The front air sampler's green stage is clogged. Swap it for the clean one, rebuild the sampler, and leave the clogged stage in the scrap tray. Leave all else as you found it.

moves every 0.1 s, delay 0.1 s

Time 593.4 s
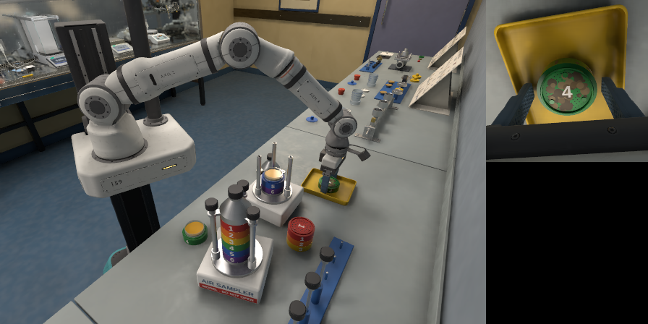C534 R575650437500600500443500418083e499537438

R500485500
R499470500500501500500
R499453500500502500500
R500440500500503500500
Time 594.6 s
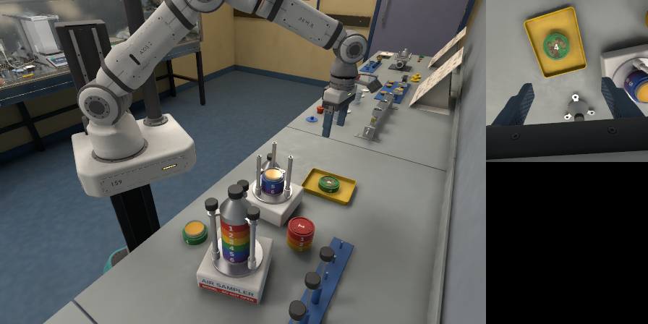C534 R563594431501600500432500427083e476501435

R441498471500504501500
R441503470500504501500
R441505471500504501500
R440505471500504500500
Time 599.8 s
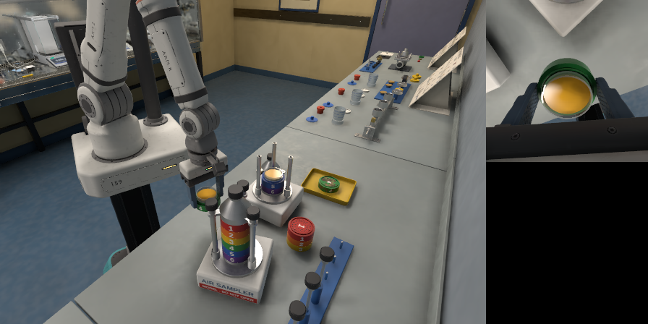C534 R480620392500600499421499439069e440480418

R538450521501493499500
R538451521501493499500
R538451521501494500500
R540453522500494500500
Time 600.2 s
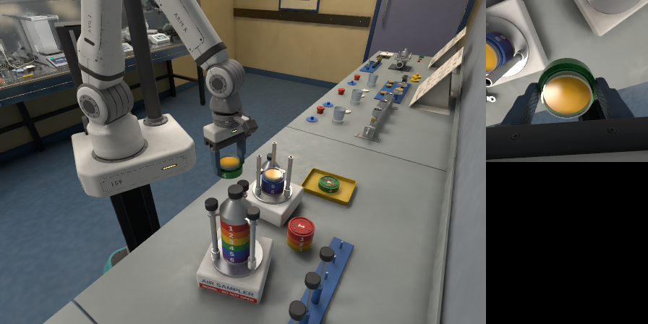C534 R495600401500600500427500432069e433476427

R543456523500494500500
R544466524501493500500
R543481523501492500500
R538504520500492500500
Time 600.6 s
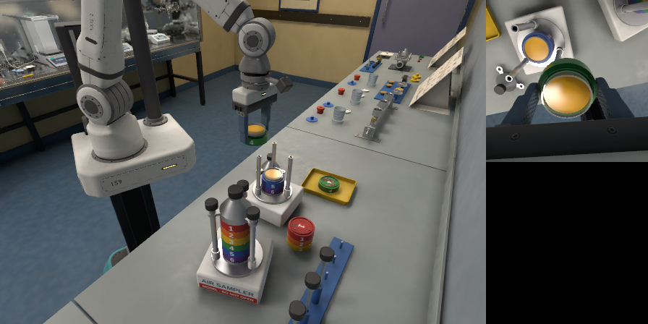C534 R513584410500600500433500426069e437477430

R528529516500492499500
R517544510500493499500
R508548504500495499500
R502544501
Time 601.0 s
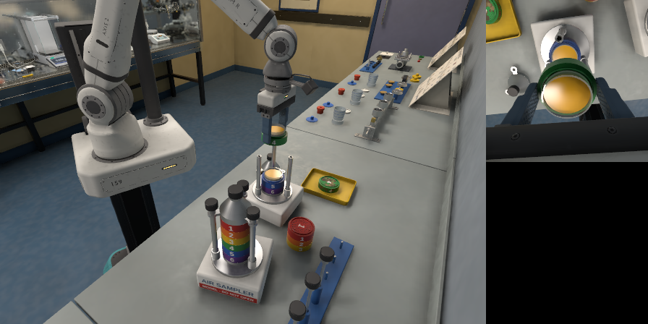C534 R523596416500600500441500419069e451483429

R500541500500499500500
R499534500
R499526500
R499515500
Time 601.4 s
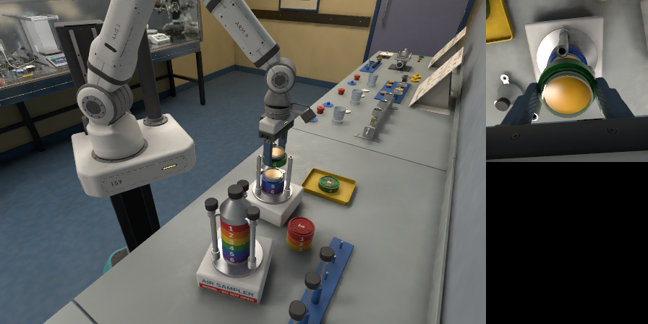C534 R524611416500600500443500418069e459488428

R499506500
hold
hold
R500506500
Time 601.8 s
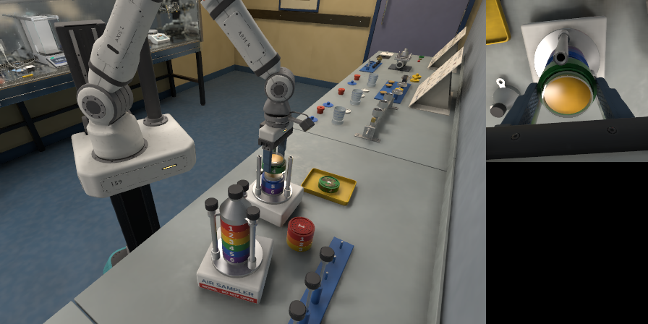C534 R523614416500600500442500418069e460489428

R500512500
R500516500
R500514500
R499511500
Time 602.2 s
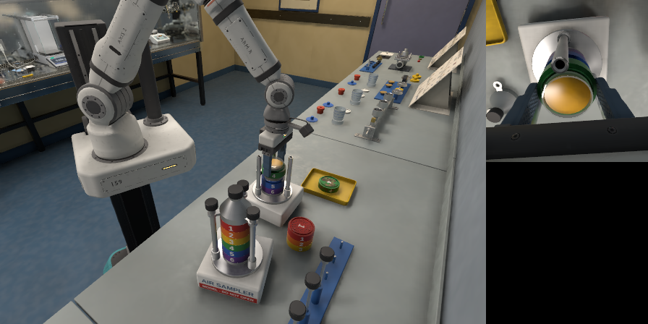C534 R523620416500600500442500418069e463491427

R500509500
R500507500
R500506500
hold
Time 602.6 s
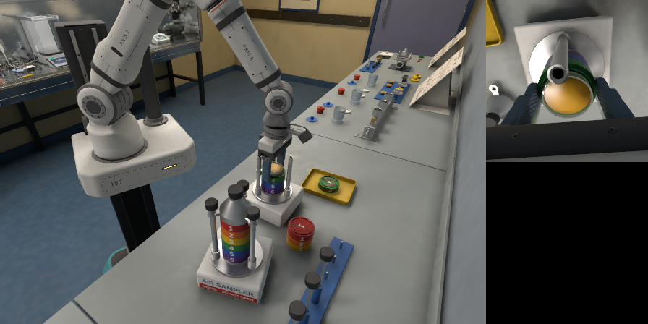C534 R523623416500600500443500418069e465492427

R500502500
hold
hold
R500500500
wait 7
R500500500500500500514
hold
hold
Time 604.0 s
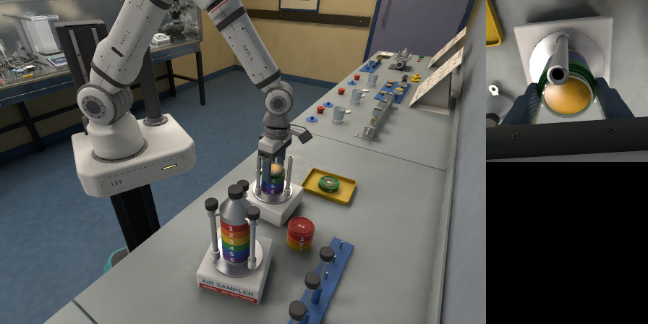C534 R523623416500600500442500418069e465492427

hold
hold
hold
R500497500
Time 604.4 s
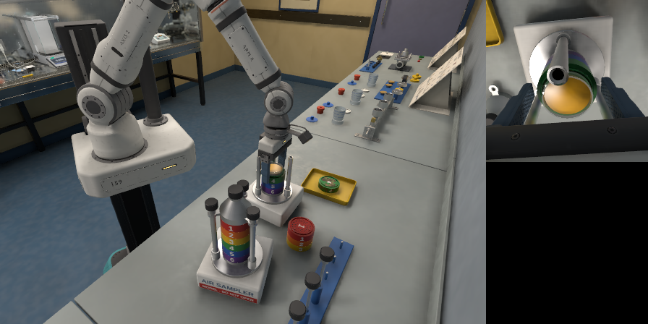C534 R523623416500600500442500418083e465492427

R500489500
R499479500
R499469500
R500462500
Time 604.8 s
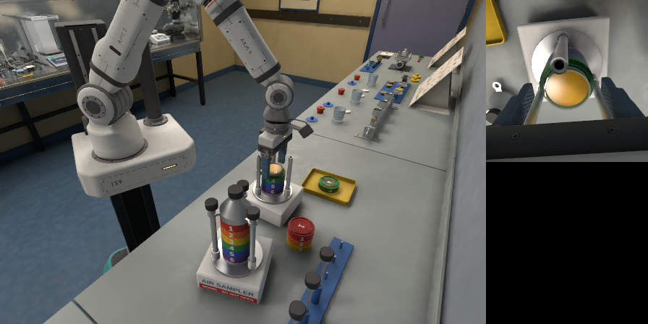C534 R523615416500600500442500418083e461489427

R500459500
R500457500
R502452497
R504450491
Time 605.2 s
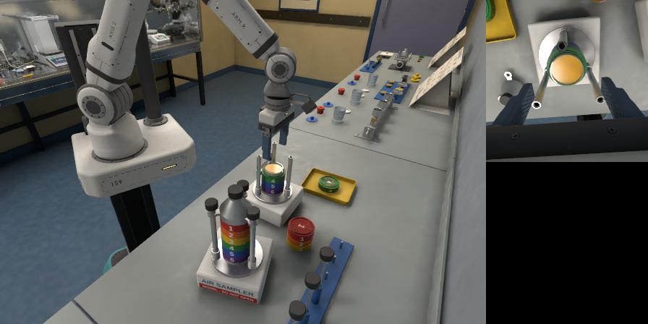C534 R524598415500600500442500418083e451483429

R508458481
R513474471501500500500
R518498462
R519519458
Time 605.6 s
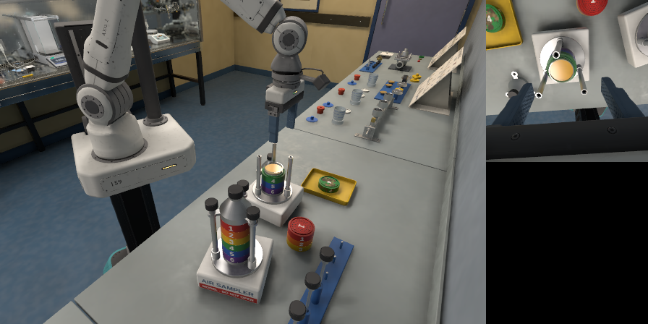C534 R528586405500600501442501418083e449483426

R517537461
R515547466
R513553470
R512555472
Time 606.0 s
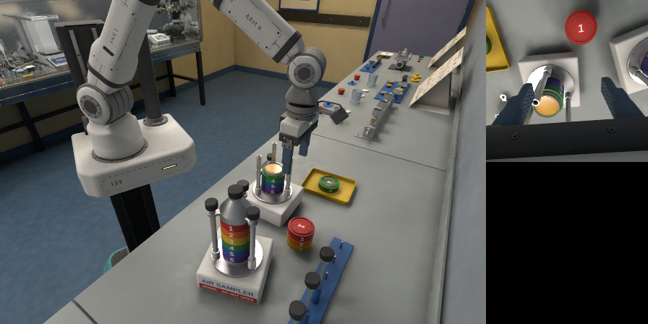C534 R534603390500600501442501418083e463492416

R511555474
R510554477
R508548482
R506541487
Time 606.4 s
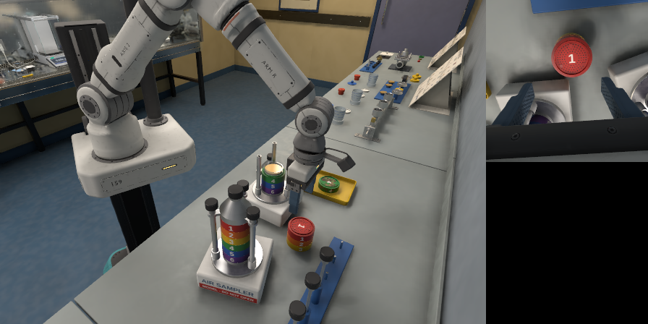C534 R538625381500600501443501418083e474505408

R503529493
R501519497
R500509500
R500503500
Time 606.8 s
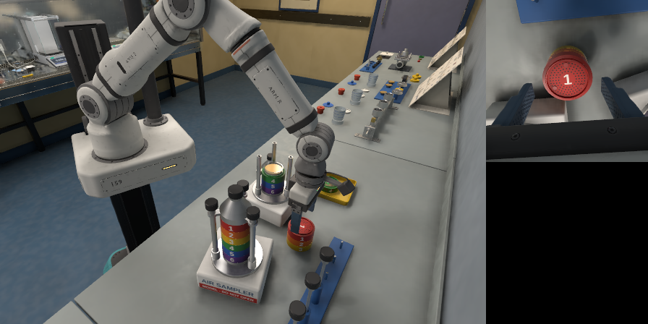C534 R539634379500600501443501418083e478511406

hold
hold
R500501500
R500508500
R499516500
